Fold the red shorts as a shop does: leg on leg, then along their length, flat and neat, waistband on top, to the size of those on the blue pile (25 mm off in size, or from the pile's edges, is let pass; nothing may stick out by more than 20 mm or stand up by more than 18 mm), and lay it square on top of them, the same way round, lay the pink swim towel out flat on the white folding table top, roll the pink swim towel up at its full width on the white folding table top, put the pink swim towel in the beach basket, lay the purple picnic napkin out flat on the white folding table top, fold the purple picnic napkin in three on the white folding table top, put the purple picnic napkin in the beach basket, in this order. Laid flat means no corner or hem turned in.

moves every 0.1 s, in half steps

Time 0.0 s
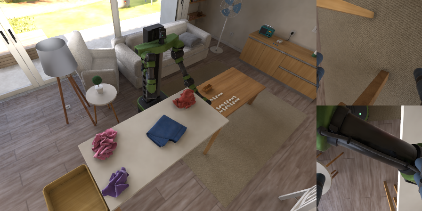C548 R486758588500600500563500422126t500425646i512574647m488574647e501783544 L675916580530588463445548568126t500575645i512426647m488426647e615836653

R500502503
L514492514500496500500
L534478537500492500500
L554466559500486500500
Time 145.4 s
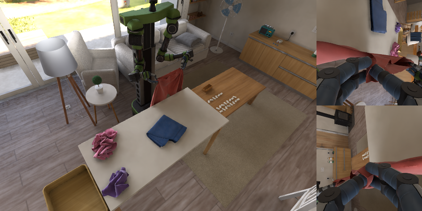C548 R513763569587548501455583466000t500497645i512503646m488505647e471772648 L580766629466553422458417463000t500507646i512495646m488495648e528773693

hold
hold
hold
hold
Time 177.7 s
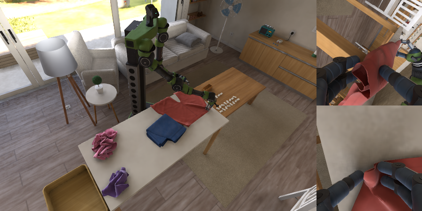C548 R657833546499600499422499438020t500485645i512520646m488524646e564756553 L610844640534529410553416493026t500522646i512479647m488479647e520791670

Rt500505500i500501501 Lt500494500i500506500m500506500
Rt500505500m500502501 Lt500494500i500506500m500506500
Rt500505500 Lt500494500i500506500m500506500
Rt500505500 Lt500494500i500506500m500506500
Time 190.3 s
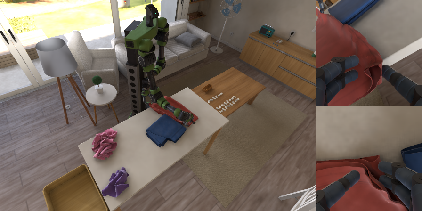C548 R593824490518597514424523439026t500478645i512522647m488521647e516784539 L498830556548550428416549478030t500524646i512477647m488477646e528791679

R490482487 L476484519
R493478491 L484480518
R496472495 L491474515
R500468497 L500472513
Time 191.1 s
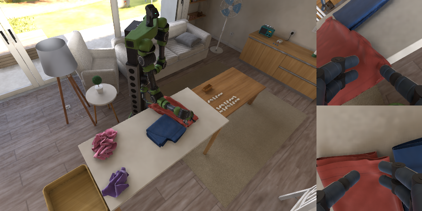C548 R591814488518597514424523439026t500478645i512522647m488521647e516783537 L495821560548550428416549478030t500524646i512477647m488477646e529791681

R501468502 L503472513
R501478502 L503480510
hold
hold
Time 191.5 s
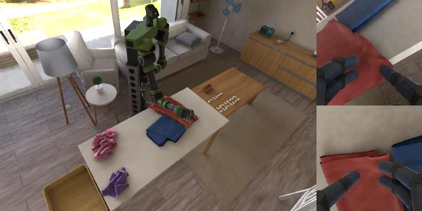C548 R591811488518597514424523439026t500478645i512522647m488521647e517783536 L495817561548550428416549478030t500524646i512477647m488477646e530790682

hold
hold
R504494505500502503500t500492500i500508500m500508500 L526490507501496512500t500508500i500492500m500492500
R503488508498506504500t500484500i500516500m500517500 L550478514503492523500t500517500i500483500m500483500
R505482509495508507500t500476500i500523500m500524500 L570468521503490533500t500524500i500476500m500476500
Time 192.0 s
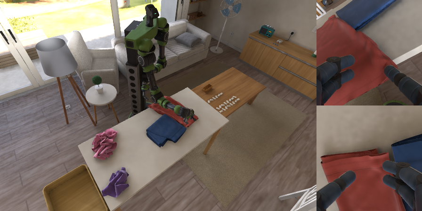C548 R591810488517598514423522440039t500471646i512527647m488527647e517783536 L498816562547553429414545477043t500531646i512471647m488471647e530790684

R504480512496510508500t500473500i500527500m500527500 L577466523503488536500t500527500i500473500m500472500
R504480512496510508500t500472499i500528499m500528499 L577466523503488536500t500528500i500472500m500471500
R504480512496510508500t500475500i500529499m500529499 L577466523503488536500t500528499i500472499m500471499
R503482510496510508500t500479500i500523499m500523499 L577464520503488536500t500518500i500481500m500481500
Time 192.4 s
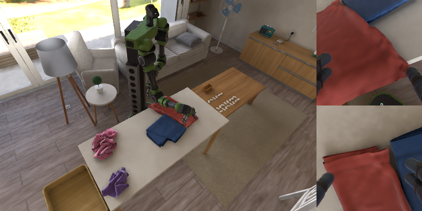C548 R591806490513599510419517444112t500435646i512565647m488565647e518783537 L511809566538564434408525471118t500568646i512433647m488432647e530789692

R504482512496510508500 L577464520503488539500t500511499i500488499m500489499
R504482512496510508500t500493500 L579466522504488538500i500496500
R504480512496510508500 L580466524503488536500
R503480510495512509500 L579466522503488536500
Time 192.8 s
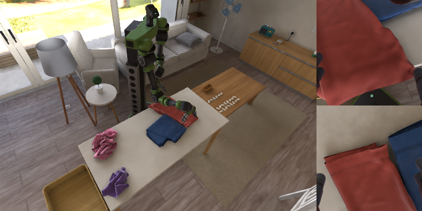C548 R591802491509599508415512449126t500425646i512574647m488574646e519783538 L523803569528573437406506466126t500575645i512426647m488426647e524788696

R503480510496512508500 L579468522503486536500
R503482513495512507500 L576474522503480533500
R504484518497510505500 L573478521504474528500
R505486519498512504500 L569484519505468522500
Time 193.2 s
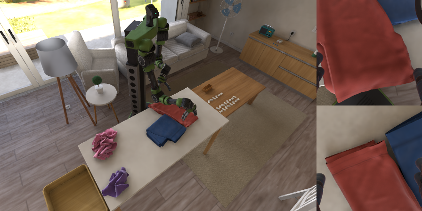C548 R591799493506600505412508454126t500425646i512574647m488574647e520783539 L534799573521578441411490455126t500575645i512426647m488426646e517788694

R505486519500512503500 L567486521505464519500
R505488519500512503500 L567486521505462519500
R503488520498512504500 L567488521506462521500
R503488520498512504500 L567488521506464521500
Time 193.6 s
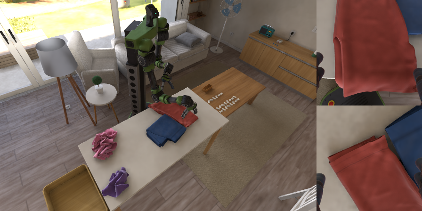C548 R591797495505600504409506459126t500425646i512574647m488574647e520783540 L543796575523582447422483440126t500575645i512426647m488426646e515789692

R505488519498512504500 L567488521506464521500
R505486519498512501500 L569486522505464519500
R506488518498512501500 L569488522505464519500
R505486519497512502500 L570488521505464519500
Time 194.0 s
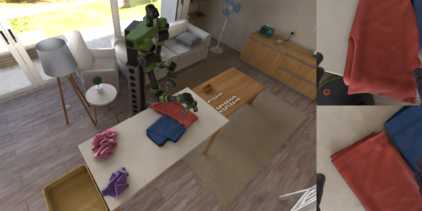C548 R592794499504600503406505467126t500425646i512574647m488574647e520784542 L554794579523586455440476424126t500575645i512426647m488426646e514789687

R505486519498512504500 L569488519506464521500
R506486521498512504500 L570488521506464521500
R505486519500514503500 L569488522506464521500
R505488519500512503500 L569488522506462521500
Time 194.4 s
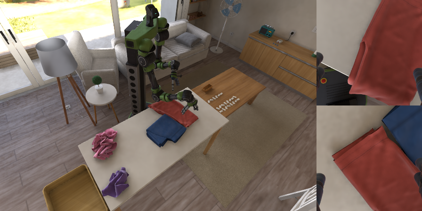C548 R592791501502600502404503473126t500425646i512574647m488574647e520784543 L565791582521590462459473413126t500575645i512426647m488426646e516790681

R505488519498512504500 L570488521505462519500
R505488519498512504500 L570486521505464519500
R506488518498512504500 L570486521505464519500
R508486519500512503500 L570486521506464521500
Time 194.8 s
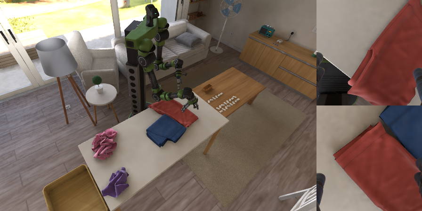C548 R592789504501600501402501480126t500425646i512574647m488574647e521784544 L575789585518593468481472406126t500575645i512426647m488426646e521791675

R506486521498512501500 L569488522506464521500
R509486524498510501500 L571486528506462518500
R514486527498508501500 L573484534508462517500
R516486530 L575480540510460513500
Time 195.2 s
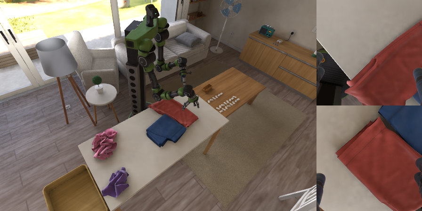C548 R594786508500600500401500485126t500425646i512574647m488574647e522784546 L586786589514596475504474403126t500575645i512426647m488426646e527791668

R518486532498504501500 L577482543510460513500
R519486534501504502500 L579482545511460511500
R519484531501506502500 L579482545511460514500
R520484532 L579480545511460514500
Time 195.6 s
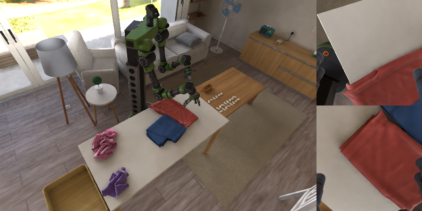C548 R596783513500600500401500488126t500425646i512574647m488574647e524783547 L598782596511598484527481406126t500575645i512426647m488426646e536790663

R519484531500504500500 L577480543511460514500
R518486532500504500500 L577480543511462511500
R518486532500504500500 L577482543511462511500
R518486532500504500500 L577482543511460511500
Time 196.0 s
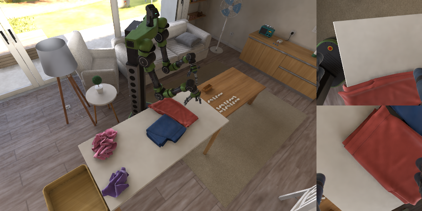C548 R599781518500600500400500490126t500425646i512574647m488574647e526783548 L610779603507599491548489413126t500575645i512426647m488426646e546788658

R520484532500504500500 L577482543510460513500
R519484531500504500500 L579482542510460513500
R519486531500504500500 L575482540510462513500
R513492523500504500500 L556488529509472508500
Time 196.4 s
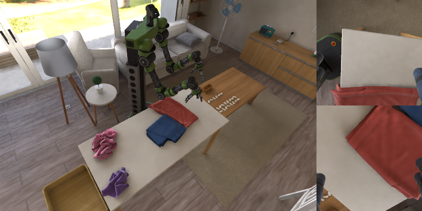C548 R601778522500600500400500492126t500425646i512574647m488574647e529782549 L622775610501600498566498425126t500575645i512426647m488426646e557784655

hold
hold
hold
hold
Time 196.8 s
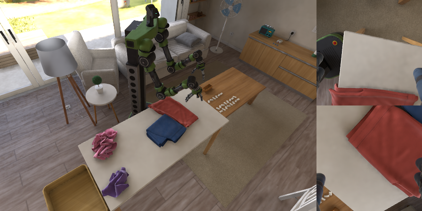C548 R601777523500600500400500493126t500425646i512574647m488574647e530782550 L624775611500600500570500428126t500575645i512426647m488426646e560782654

hold
hold
hold
R506504501 L505506503
R506504501
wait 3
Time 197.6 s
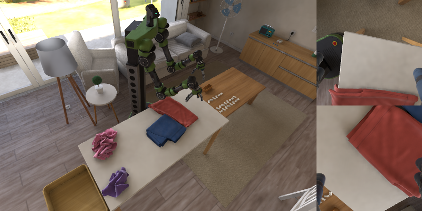C548 R602777523500600500400500493126t500425646i512574647m488574647e530782550 L624775611500600500570500428126t500575645i512426647m488426646e560782654

B500500496
B501499486
B503498470
B506497454
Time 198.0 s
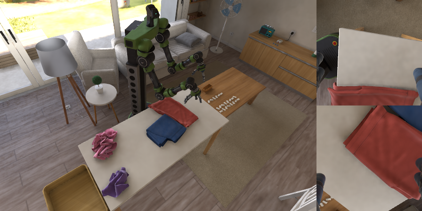C548 R597778515500600500400500499126t500425646i512574647m488574647e527782548 L624775602500600500565500424126t500575645i512426647m488426646e561782651

B507497442
B508496434
B507495429
B507495428
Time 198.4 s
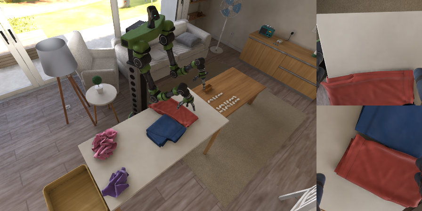C548 R576778494500600500402500519126t500425646i512574647m488574647e514782540 L620775574500600500549500413126t500575645i512426647m488426646e567783635

B506495431
B506495438
B506496448
B505497461
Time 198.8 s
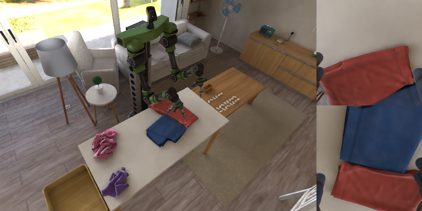C548 R554778478500600501406500535126t500425646i512574647m488574647e500782534 L611775549500600500534500406126t500575645i512426647m488426646e570783618

B503498477
hold
hold
hold
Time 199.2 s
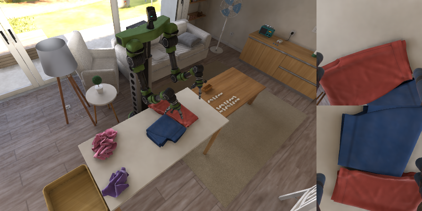C548 R551778477500600500407500538126t500425646i512574647m488574647e497782533 L609775546500600500531500405126t500575645i512426647m488426646e570783614

hold
hold
R467516506496492498500t500502500i500497500m500497500 L500500503
R436532512492484496500t500505500i500495500m500495500
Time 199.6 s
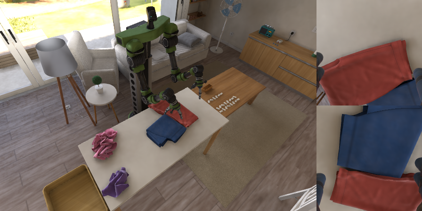C548 R549779477501600500407501536126t500426646i512572647m488572647e497782534 L609775546500600500531500405126t500575645i512426647m488426646e570783614

R410546518491478495500m500495500 L499500506
R401552517489476493500i500496500m500496500
R401554517488474494500t500503499i500496500m500495500
R401558517489474496500t500503500i500496500
